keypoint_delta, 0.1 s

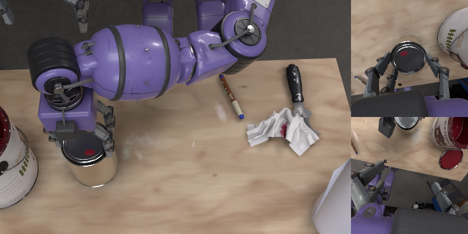R -245 623 563, 0 100 0, -100 0 -4, 128. L -188 780 388, 0 100 0, -100 0 -4, 89. Camera 1776, 0 87 49, 100 0 0

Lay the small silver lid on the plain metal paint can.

L500500500481499500519499501
